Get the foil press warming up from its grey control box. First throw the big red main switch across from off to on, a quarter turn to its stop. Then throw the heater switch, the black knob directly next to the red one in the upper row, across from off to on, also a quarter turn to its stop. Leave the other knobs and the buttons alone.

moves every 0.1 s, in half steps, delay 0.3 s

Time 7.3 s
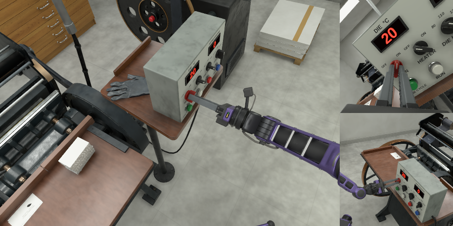C556 R504647367415500553537571560010e585599265

R521500489503500497500
R526500484509498493500
R534502485529498481500
R539500494550500470500
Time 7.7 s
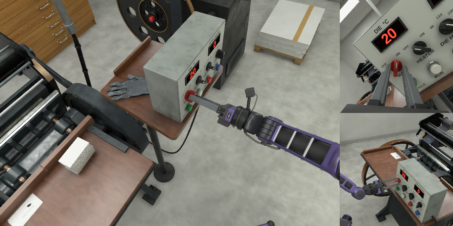C556 R507647366415500553538570561040e586598264

R538498508567500460500
R535500525577500453500
R532500538582498450500
R525500546582498448500
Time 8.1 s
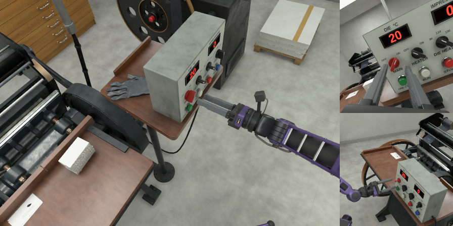C556 R515647365415500553549535579041e587597261

R513502550579500451500
R501502548571500457500
R487500540557500464500
R477500532543502474500
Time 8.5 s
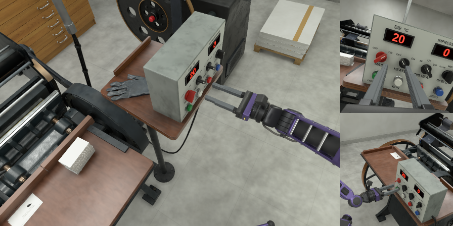C556 R520647374415500552549464580041e588601268

R472500521527502485500
R477502515512500492500
R486500508503500497500
hold
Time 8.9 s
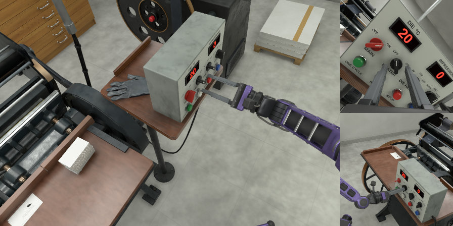C556 R516647382415500552538431562041e586604273

hold
hold
R500500500500500500460
hold
hold
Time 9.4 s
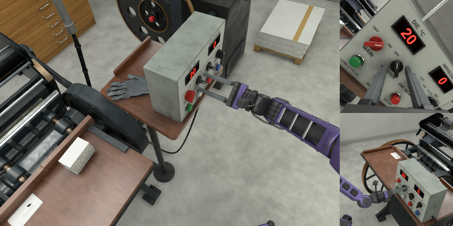C556 R514647383415500552537429561041e585605274

hold
hold
hold
R500500500489500506500
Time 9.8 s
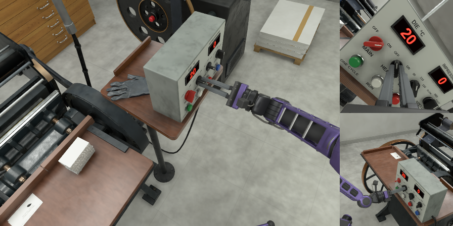C556 R514647383415500552537429560010e585605274

R500500500469500520500
R500500500446500533500
R500500500427500544500
R500500500416500551500
R500500500412500554500
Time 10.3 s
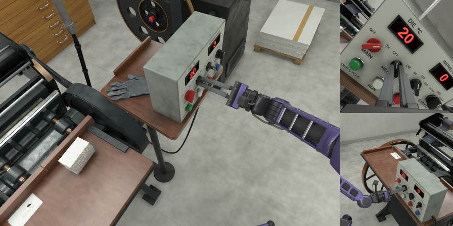C556 R514647383415500553544444571010e586605274

R502500501413500552500
R502500501416500551500
R502500501424500546500
R502500501440500537500
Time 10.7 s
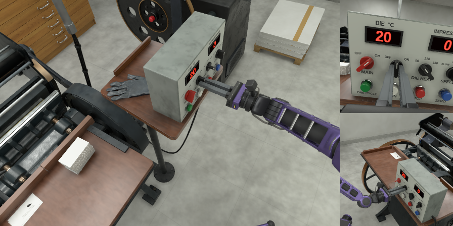C556 R514647383415500553552516584010e588605274

R502500501461500523500
hold
hold
R502500501497500501500
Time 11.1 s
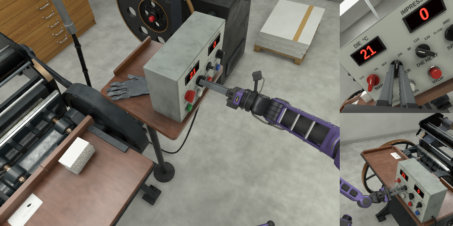C556 R514647383415500553538569562010e589606274

hold
R504500500497500501540
R507500498500500500540
R516500491501500498540
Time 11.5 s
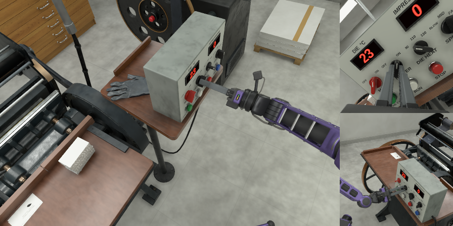C556 R514648383415500553537571560010e589606274

R526502482497498497540
R543502474493498491539
R557506464486500480500
R564508458483500472500
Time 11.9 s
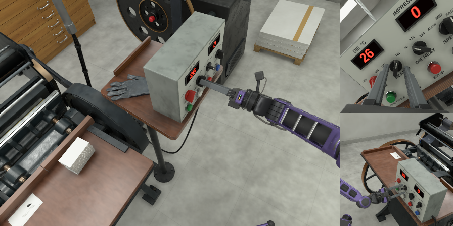C556 R517648381415501553538571560048e590604272

R565508459482500469500
R558508467480498469500
R546508471481498467500
R531508482484500474500
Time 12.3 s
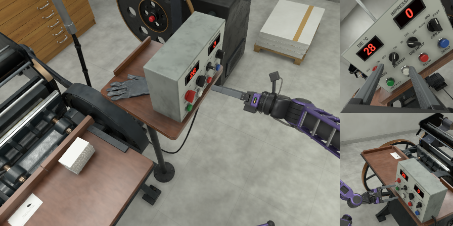C556 R529649373417520552549569553074e588596260

hold
R502502501499500497500
hold
hold
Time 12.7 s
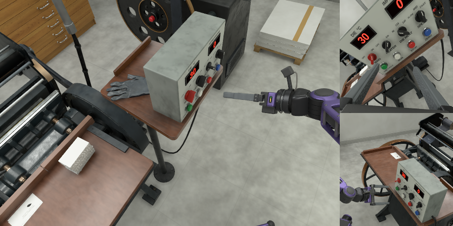C556 R538650368423542548562564544080e585593255

hold
hold
hold
hold
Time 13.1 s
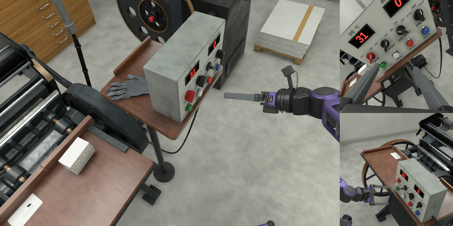C556 R538651368423543548563564544080e585593255

hold
hold
hold
hold
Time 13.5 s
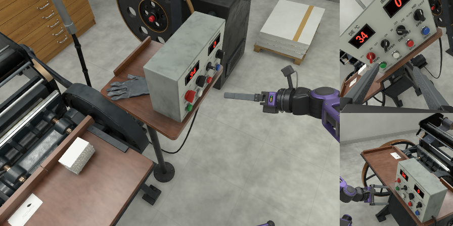C556 R538651368423543548563564544080e585593255

hold
hold
hold
hold
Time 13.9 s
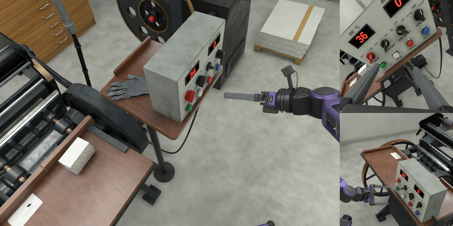C556 R538651368423543548563564544080e585593255

hold
hold
hold
hold
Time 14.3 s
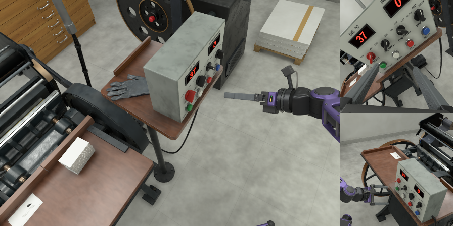C556 R538651368423543548563564544080e585593255

done
